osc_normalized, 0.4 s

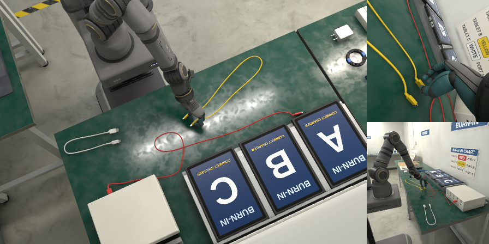R 432 156 809, 8 -21 -98, 93 36 0, 14, tips 13 27 103, 20 54 105, 5 54 105. Base. Camera 870 15 2081, -33 8 -94, 40 91 -7

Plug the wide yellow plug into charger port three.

[0.003, 0.002, -0.058, 0.000, 0.000, 0.000, 0.99, 0.002, 0.035, -0.009, -0.003, -0.017, -0.005, 0.000, -0.025, -0.007, 0.000, 0.000, 0.000]
